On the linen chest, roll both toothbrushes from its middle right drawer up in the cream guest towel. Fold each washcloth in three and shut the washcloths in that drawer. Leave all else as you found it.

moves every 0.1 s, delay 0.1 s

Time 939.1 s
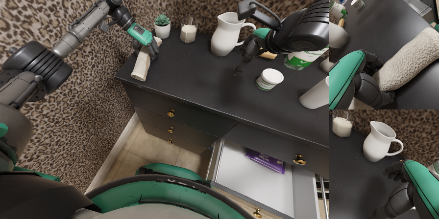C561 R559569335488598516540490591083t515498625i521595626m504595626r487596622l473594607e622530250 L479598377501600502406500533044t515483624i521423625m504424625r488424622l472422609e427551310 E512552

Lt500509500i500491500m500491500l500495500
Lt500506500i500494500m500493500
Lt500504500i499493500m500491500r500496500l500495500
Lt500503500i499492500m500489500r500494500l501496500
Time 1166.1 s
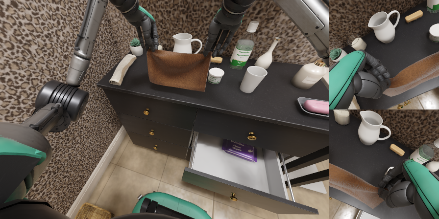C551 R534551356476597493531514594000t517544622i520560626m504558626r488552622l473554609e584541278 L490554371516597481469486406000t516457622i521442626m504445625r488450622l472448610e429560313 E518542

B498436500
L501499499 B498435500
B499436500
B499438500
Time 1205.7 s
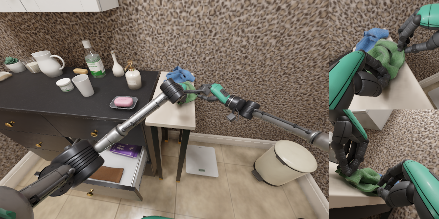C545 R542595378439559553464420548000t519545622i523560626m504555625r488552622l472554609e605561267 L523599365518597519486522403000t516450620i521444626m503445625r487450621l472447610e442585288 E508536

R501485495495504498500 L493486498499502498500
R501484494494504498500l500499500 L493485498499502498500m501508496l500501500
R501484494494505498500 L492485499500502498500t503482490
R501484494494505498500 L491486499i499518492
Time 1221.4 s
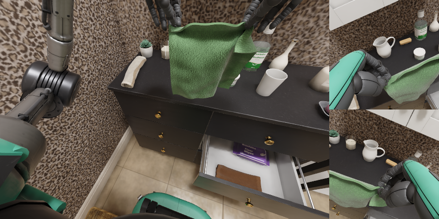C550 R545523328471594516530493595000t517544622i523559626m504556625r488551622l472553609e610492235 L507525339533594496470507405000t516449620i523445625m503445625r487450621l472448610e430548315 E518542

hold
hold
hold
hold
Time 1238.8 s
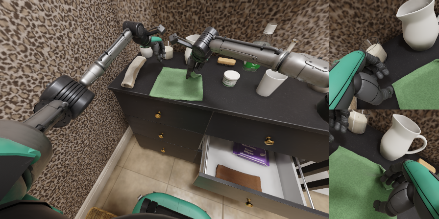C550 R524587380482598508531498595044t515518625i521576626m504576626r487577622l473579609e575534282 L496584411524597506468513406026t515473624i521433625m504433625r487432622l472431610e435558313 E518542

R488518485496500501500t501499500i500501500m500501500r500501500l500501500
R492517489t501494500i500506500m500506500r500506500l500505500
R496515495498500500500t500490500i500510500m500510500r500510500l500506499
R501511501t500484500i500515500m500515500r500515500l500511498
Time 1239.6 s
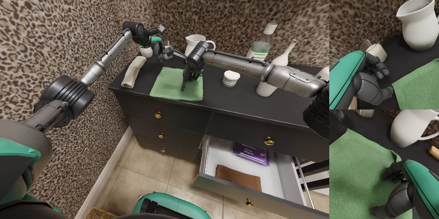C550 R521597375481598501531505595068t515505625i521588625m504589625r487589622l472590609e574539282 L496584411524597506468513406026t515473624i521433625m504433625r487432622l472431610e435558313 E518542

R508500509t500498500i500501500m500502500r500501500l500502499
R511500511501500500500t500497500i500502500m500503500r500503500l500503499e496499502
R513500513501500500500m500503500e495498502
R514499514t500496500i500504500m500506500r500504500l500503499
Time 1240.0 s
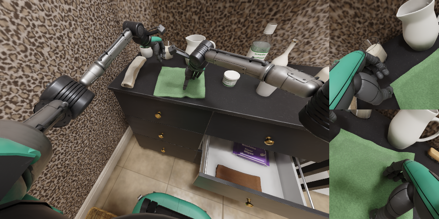C550 R524597379480598501531505595081t515499624i521594625m504594625r487595622l472596607e572539282 L496584411524597506468513406026t515473624i521433625m504433625r487432622l472431610e435558313 E518542

R513499513502500499500
R513499513t500498500i500502500m500505500r500502500l500502499
R514499513502500499500t500498500i500502500m500502500r500503500
R514499512503500499500t500498500i500502500l500502499
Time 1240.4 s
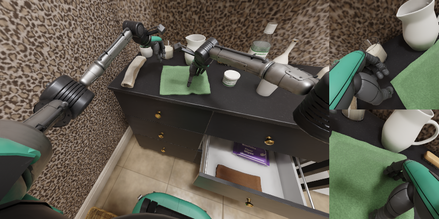C551 R529597385481598503531503595090t515495624i521599625m504600625r487599622l472599605e569540283 L496584411524597506468513406026t515473624i521433625m504433625r487432622l472431610e435558313 E518542

R513498511503500499500
R512496510503500499500
R510495509503500499500
R507495507503500499500
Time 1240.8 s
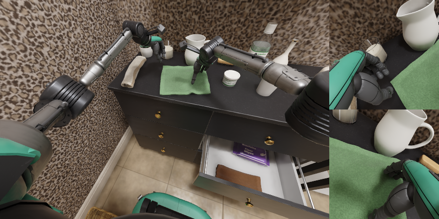C551 R535596390482598506531500595094t515493624i521601625m504601625r487602622l472601604e567540283 L496584411524597506468513406026t515473624i521433625m504433625r487432622l472431610e435558313 E518542

R505495504
R502496502501500500500
hold
hold
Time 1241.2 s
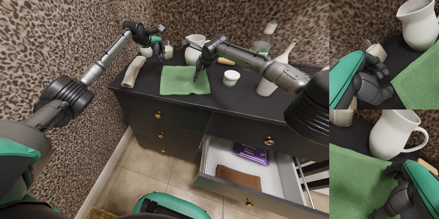C550 R537595392483598509531497595094t515493624i521601625m504601625r487602622l472601604e567540283 L496584411524597506468513406026t515473624i521433625m504433625r487432622l472431610e435558313 E518542

hold
hold
hold
R500500499
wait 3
R502500499500498500500
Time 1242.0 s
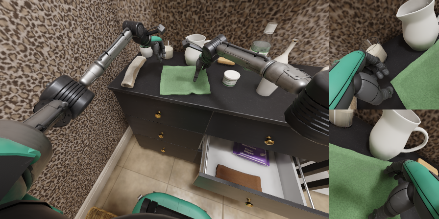C550 R537595392483598509531497595094t515493624i521601625m504601625r487602622l472601604e567540283 L496584411524597506468513406026t515473624i521433625m504433625r487432622l472431610e435558313 E518542

R504500498500497500500 L500500499t500501500i500499500m500499500r500499500l500499500
R507501497500495500500 L500501498
R509503497499493500500 L501502498i500499500
R507505497499492500500 L501502498t500501500
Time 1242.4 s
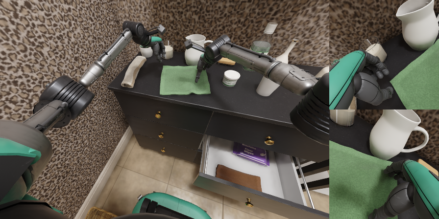C550 R539595391483598508525497597094t515493624i521601625m504601625r487602622l472601604e570540283 L496584411524597506468513406027t515474624i521432625m504432625r487432622l472430610e435558313 E518542

R504506498500493500500 L501502497499500501500t500501500i500499500m500499500r500499500l500499500
R501506499 L500503497
R500506499 L501502497t500501500i500499500m500499500r500499500l500498500
R500504498 L501503497
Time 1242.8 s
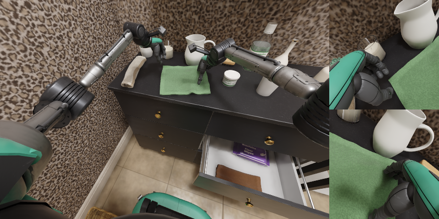C551 R541598390482598506518497598094t515493624i521601625m504601625r487602622l472601604e572542282 L496586410523597505468512406029t515475624i521431625m504431625r487431622l472429610e434558313 E518542

R500502496500502501500 L501502497499500500500t500501500i500499500m500499500r500499500
R500501493499504500500m500499500 L501503497
R499501491499505500500 L501502497499500501500t500502500i500499500m500499500r500499500
R499501489500505500500 L501503497
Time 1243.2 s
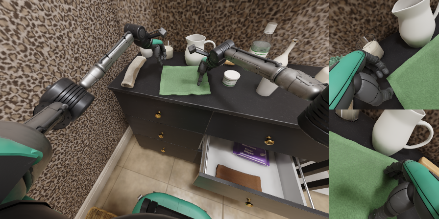C550 R541598389482598507521497598094t515493624i521601625m504602625r487602622l472601604e574542282 L496587408523597504468511406030t515475624i521430625m504430625r487430622l472428610e434559313 E518542

R499501487500506500500e514494496 L501502497i500499500m500499500r500499500l500499500
R498502486499507500500m500498500e512493496 L501503497499500500500
R497502486499507500500 L501502497i500499500m500499500r500499500l500498500
R497502486500507500500m500498501 L501504497499500501500
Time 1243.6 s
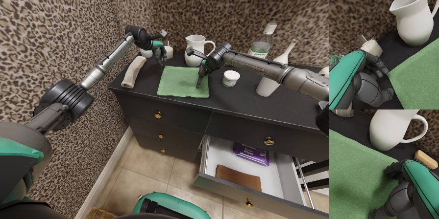C550 R540598384483598508530497595093t515493624i521601625m504601625r487602622l472601604e579540280 L497588407522597503468510406033t514477624i521429625m504429625r487429622l472427610e434560313 E518542

R497502487500507500500 L501503497499500501500t501501500i500499500m500499500r500499500
R498502487499506500500 L501503497
R497502488499506500500 L501502497t500502500i500499500m500499500r500499500
R497502490500505500500 L501502498499499500500
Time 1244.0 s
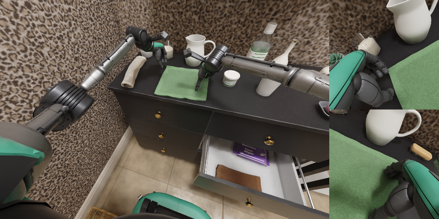C550 R539598379484598510538497592093t515493624i521601625m504601625r487602622l472601604e583539279 L497590406522598502468509406035t515478624i521428625m504428625r487428622l472426610e434560312 E518542

R498502493500503500500 L501502498i500499500m500499500r500499500l500499500e498498500
R499499496499502500500 L502503497
R500496498t500503500i500497500m500497500r500498500l500498501 L501502497500500501500t500501500m500499500l500499500
R499492500500499500500t500505501i500497501m500499500r500494500l500496502 L501503497499500501500
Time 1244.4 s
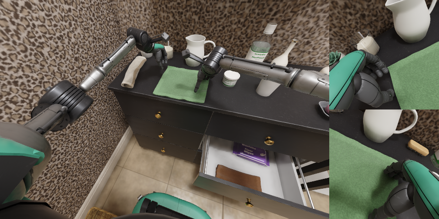C550 R538598376484598511543497590093t515493624i521601625m504601626r487602622l472601604e584539278 L498591405521598501469508405037t515479624i521427625m504427626r487427622l472425610e433560312 E518542

R500489501500498500500t500514502i500493501m500497500r500493500l500496502 L501502498i499499500m500499500r500499500l500499500
R501489503500497500500t500525502i500487502m500494500l500496502 L501502497499500500500
R503490505501496500500t501525500i500486501m500493500r500497500 L501503497t500501500i500499500m500499500r500499500l500498500
R504492509501496500500t500492498i500502499m500498500r500497500l500497501 L501503497499500500500i500499500
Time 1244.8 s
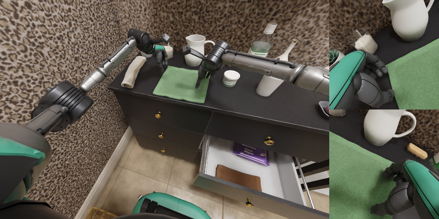C550 R538594377484598510540497592065t515512627i521590627m504595626r487595622l472596607e585537278 L498592404521598500469506405038t515480624i521427625m504426626r487426622l472424610e433561312 E518542

R504493512501496500500t500488498i500502498m500495500r500492500l500494502 L501503497t500501500r500499500
R505494514501495500500t499494498i500496498m500490499r500489500l500490502 L501502497499500501500i500499500
R506495515501495500500t500506499i500491500m500488500r500489500l500489501e492498504 L500502498
R506497514t500509500i500488500m500488500r500488500l500488500 L501501498
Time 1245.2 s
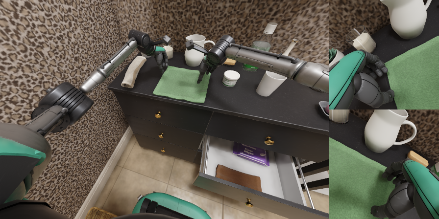C550 R540591382483598510533496594063t515508625i521586625m504586625r488585622l473587609e583537279 L498593403520598499469505405040t515480624i521426625m504426626r487425622l472423610e433561311 E518542

R504498511501498500500t500509500i500495500m500494500r500495500l500495500
Rt500503500i500495500m500495500r500495500l500497500 L500500499
Rt500503500i500497500m500496500
Ri500498500m500499500 L500500499
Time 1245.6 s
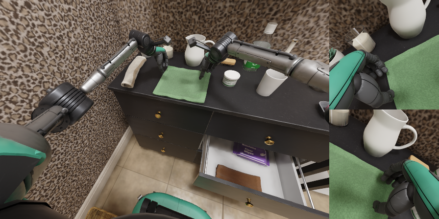C550 R542591386483598510531495595046t515516625i521577626m504577625r488577622l473578609e580537280 L498593402520598499469505405040t515480624i521425625m504426626r487425622l472423610e433562311 E518542

Rt500510498i500494499m500497499
Rt500502500i500498500m500499500
Ri500501500
R500501501i500502500 L501501501
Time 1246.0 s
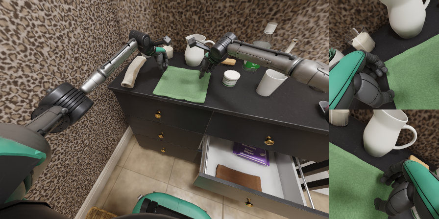C550 R542591386483598511531495595037t515521624i521573625m504575625r488575622l473578609e580537280 L498594402520598499469505405040t515480624i521425625m504426626r487425622l472423610e433562311 E518542

R499503501i500501500 L502503502
R498506502 L503506503
R498509502 L503509504
R498511502 L503511504
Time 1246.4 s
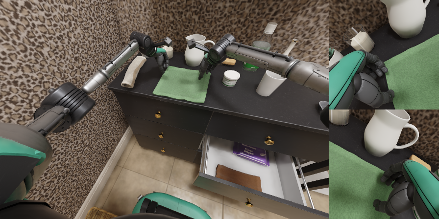C550 R541593387483598511531495595040t515519625i521575625m504575625r488575622l473578609e579538280 L499595403520598499469505405040t515480624i521425625m504426626r487425622l472423610e434562312 E518542

R499512501 L502512502
R499512500 L501512500
R499509500 L500509500
R500505500 L500505500
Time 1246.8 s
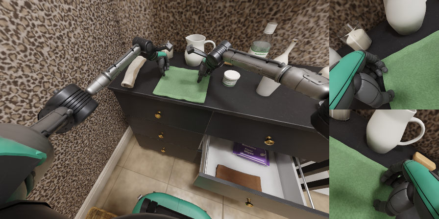C550 R541598387483598510531495595040t515519625i521575625m504575625r488575622l473578609e577541281 L500600404520598499469505405040t515480624i521425625m504426626r487425622l472423610e436563311 E518542

hold
Lt500501501m500499500
Rt500502500i500498500m499497500r500497500l500497500 Lt500498501i500503500m500502500r500502500l500501500
Rt500506499m500499500r500494500l500493500 Lt501495500r500506500l500506500
Rt500512498i500495499m500497499 Lt501488498i500507499m500504499r500507500l500507500
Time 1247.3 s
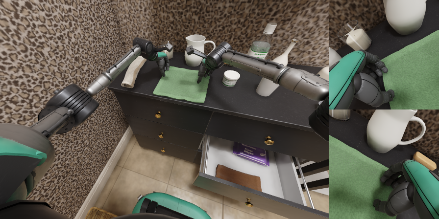C550 R541598387483598511531495595039t515520625i521574625m504574625r488574622l473576609e577541281 L500600404520598499469505405038t515480625i521427625m504426625r487426622l472423610e436563312 E518542

Rt501515497i500493499m500496499r500496500 Lt501485497i500507499m500505499r500506500l501507500
Rt501513497i500493499m500496499r500497500l500498500 Lt501488497i500507499m500505499r500504500
Rt501513496i500492498m500495499r500497500l500497500 Lt500491498i500505499m500505499r500503500l500503500
Rt501513496i500492498m500494499r500496500l500496500 L499502500t500493499i500506499m500505500r500504500l500503499
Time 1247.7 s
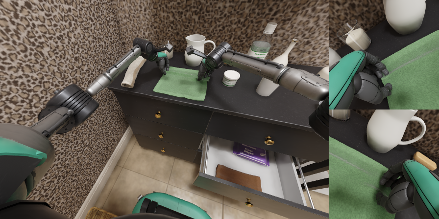C550 R541598387483598511531495595018t517535622i521566624m504570624r488569622l473571609e577541281 L500601404520598499469505405018t516466622i521435624m504432624r487433622l473431610e436563311 E518542

Rt500510497r500496500 Lt500493499i500505499m500504500l500503499
Rt500509497i500494499m500494499r500496500l500497500 L499501500t501491498i500506499m500505500r500504500l500504500
Rt500509497i499493499m500495499r500496500l500497500 Lt501490496i500507498m500505499r500504500l500504500
Rt501510496i499492498m500495499r500496500l500496500 L499501500500500500500t501488495i499508498m500506499l500504500
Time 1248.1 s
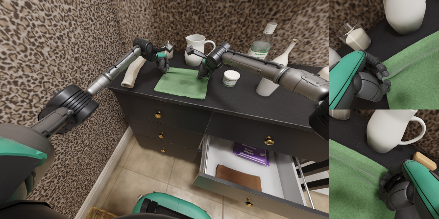C550 R541598387483598511531495595002t517545619i521560623m504563623r488565622l473566609e577541281 L500601404520598499469505405006t517459621i521440624m504437624r487438622l472436609e436563311 E518542

R500501500500500499500t501512495i499490497m500495499r500496500l500496500 Lt501488495i499509497r500503500l500503500
Rt501513495i500489497m500496500r500496500l500496500 Lt501486494i499510497m500506498l500502500
R501501499500500500500t502514494m500496500 L499502500500500500500t502484493i500512496m501507498r500502500l500502500
Rt502515493i500487496m500496499r500497500l500497500 Lt502483493i500513496m501507498r500502500l500502500
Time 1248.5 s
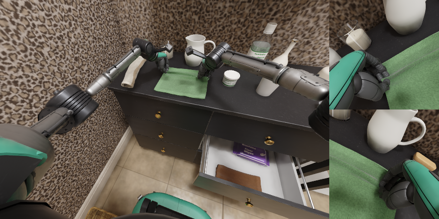C550 R540598387484598511531494595000t517547619i521560624m504559623r488560622l473562609e577541281 L500601404520598499469506405002t516457620i520440624m504439624r487441622l472439609e436564311 E518542

R501501500500500500500i499486496m500495499r500497500l500497500 Lt502483492m501508498l500502500
Rt501515493i499486495r500497500 L500502500501500500500i499514495r500502500l500502500
Rt501516492i499485494m501494498r500497500l500498500 Lt501482491i499515495m500509497r500502500l500502500
R501502500500500500500t502517492r500497500l500498500 L499502499
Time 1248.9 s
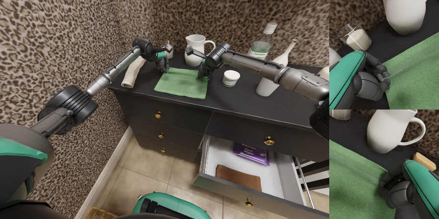C550 R541598387484598512530494595000t517547620i521559625m504557624r488557622l473558609e577541281 L500601404520598501469507405001t517456621i521441624m505440625r487444622l472442609e435564311 E518542

Lt502481491i499515495r500502500l500501500
Ri500485494m500494498 Lt502480491i499516495m500509497l500501500
Rl500499500 Li499516494l500501500
Rt501517491i499484494r500498500 Lt502479490r500501500l500502500
Rt501518491m500493497l500499500 Lt502478489i499517493m501510496r500502500l500502500
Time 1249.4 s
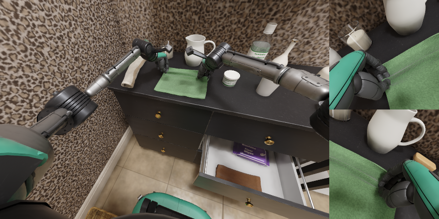C550 R541598387484598512530493595000t517547620i522558624m504557624r488555622l473556609e577541281 L500600404521598501469507405001t517457622i521441625m504441625r487446622l472444609e435564311 E518542

hold
R501502499l500499500
hold
hold
R502497500i499486494 L499498500498500501500
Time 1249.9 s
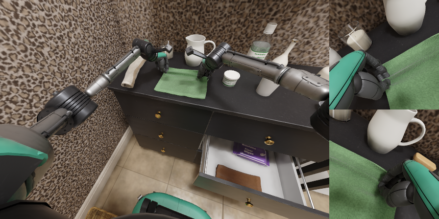C550 R540598387484598512530493595000t517550619i521557625m504557624r488554622l473555609e578541281 L500600404521598501469507405001t516457622i520441625m505441625r487448622l472445609e435564311 E518542

R502492499498501500500 L498493500497500501500
R502485498497501501500 L498485500497500501500
R501478497496500502500 L498478498496500501500
R500473495496500502500r500499500e503484500 L497473493
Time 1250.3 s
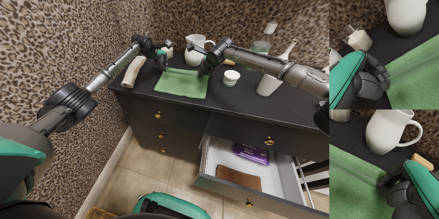C551 R541594386483598509531497595000t517551619i522556625m504557624r488553622l473555609e578540280 L499596404519598497469503405000t516457622i520441625m505442626r487448622l472445609e435562311 E518542

R499472492 L495472489497499501500
R497471488498500501500 L493472485l500501500
R496471486498500502500m501492497 L493472482498500500500
R495472484498500502500 L493473480498500500500
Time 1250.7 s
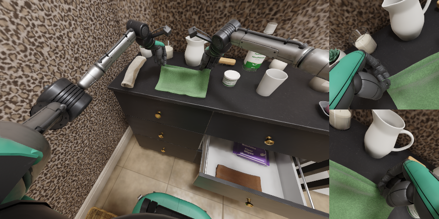C550 R540582382481598506531501595000t517551619i522556625m504557624r488553622l473555609e581533280 L498585399519598494469500405000t516457622i520441625m505442626r487448622l472446609e433559312 E518542

R495473483498500501500 L493474479497500500500e484492498
R495473483497500501500l500499500 L492474479497500500500
R494474484497500501500i498485494 L493474480497500500500
R494474483497500501500 L493474481497500501500
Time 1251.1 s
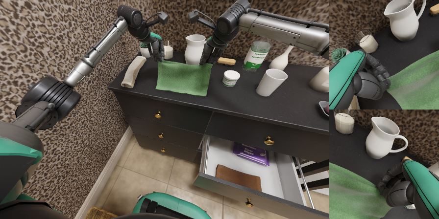C550 R538571376479598503531504595000t517551619i522556625m504557625r488553622l473555609e586528278 L495575390519598491470497405000t516457622i520441625m505442626r487448622l472446609e426557311 E518542

R494475482497500501500e506486496 L493474481496501501500
R494475482496500501500e505485495 L494475480496501501500
R494476481496500501500e505486495 L494475480497500501500
R493476480497500501500 L493475479497500501500
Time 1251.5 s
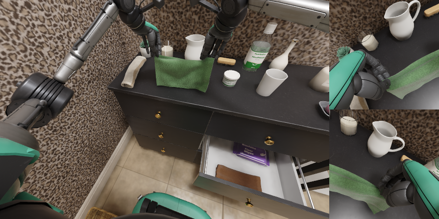C550 R535561368478598499531508595000t517551619i522556625m504557625r488553622l473554609e589523275 L492564382518597486469492405000t516457622i520441625m505442626r487448622l472446609e423554311 E518542

R493477480497500501500 L493476479496500501500
R494479482497500501500 L493478481497500501500
R494482484497500501500 L495481483497500501500i500518493
R496487487498500501500 L496486487
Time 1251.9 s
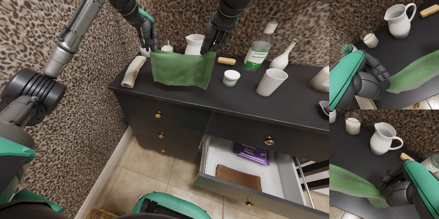C551 R532552360477597495531512594000t517551619i522556625m504557625r488553622l473554609e591518273 L489554374516597483470488405000t516457622i520441625m505442625r487448622l472446609e420550311 E518542

R497491490 L497490491
R499495495499500500500 Lt502477489m500510496r500501500
hold
hold
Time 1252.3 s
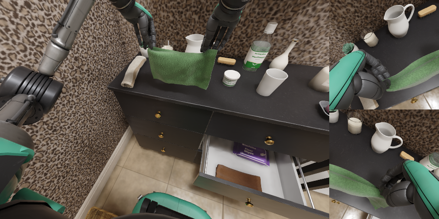C551 R531549356476597494531513594000t517551619i522556625m504556625r488553622l473554609e592516272 L488551371516597481470487406000t517457622i521441625m505442626r487448622l472446609e419549311 E518542

hold
Ll500501500
Lt502476488 B500497500
B500489500
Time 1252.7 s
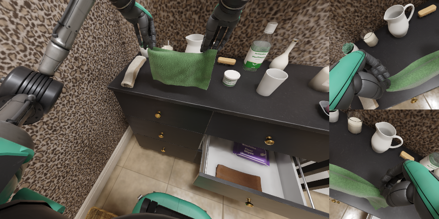C551 R531549356476597494531514594000t517551619i522556625m504556625r488553622l473554609e592516272 L488551371516597481470487406000t517457622i521441626m504443626r487449622l472447609e419549311 E518542

L501499499 B499477500
B499466500
L505498497500500501500 B498457500
B498449501
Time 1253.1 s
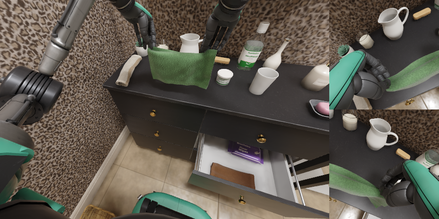C551 R531549356477597493531514594000t517551619i522556625m504556625r488553622l473554609e590516273 L488551370516597481470487406000t517457622i521441626m504443626r487449622l472447609e418549312 E518542

R501499499 B498443501
B499439501
B498436500
B498435500
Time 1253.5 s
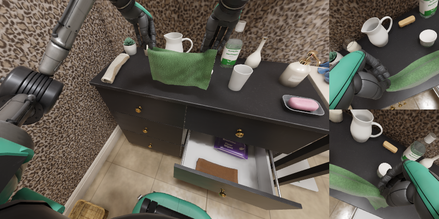C551 R531549356477597494531514594000t517551619i522556625m504556625r488553622l473554609e589516273 L488551370516597481470486406000t517457622i521441626m504442626r487449622l472447609e416549312 E518542

B498436500
B498440501
B498445501
B498452500
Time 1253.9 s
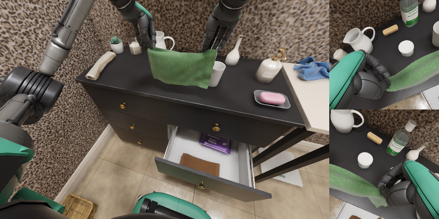C550 R531548356476597494531514594000t517551619i522556625m504556625r488553622l473554609e588516274 L488551370516597481470486406000t517457622i521441626m504442626r487449622l472447609e416549312 E518542

B499461500
B499471500
B500482500
hold
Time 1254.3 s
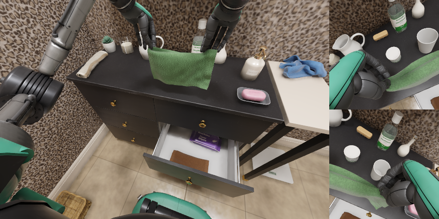C550 R531549356476597494531514594000t517551619i522556625m504556625r488553622l473554609e590516273 L488551370515597481470486406000t517457622i521441626m504442626r487449622l472447609e417549312 E518542

hold
hold
hold
hold
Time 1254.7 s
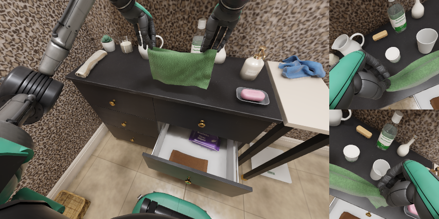C551 R531549356477597493531514594000t517551619i522556625m504556625r488553622l473554609e592516272 L488551370516597481470486406000t517457622i521441626m504442626r487449622l472447609e420549311 E518542

hold
hold
hold
E499502
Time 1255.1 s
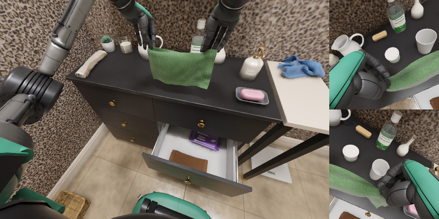C551 R531549356476597494531514594000t517551619i522556625m504556625r488553622l473554609e592516272 L488551370516597481470486406000t517457622i521441626m504442626r487449622l472447609e419549311 E518542

E488518
E471543
E456566
E454570
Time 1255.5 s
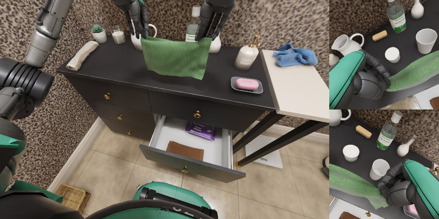C556 R524547359477597492525514596000t517551619i522556625m504556625r488553622l473554609e589514279 L480550371517597482476486404000t517457622i521441626m504442626r487449622l472447609e414547307 E514547

E466552
hold
hold
hold
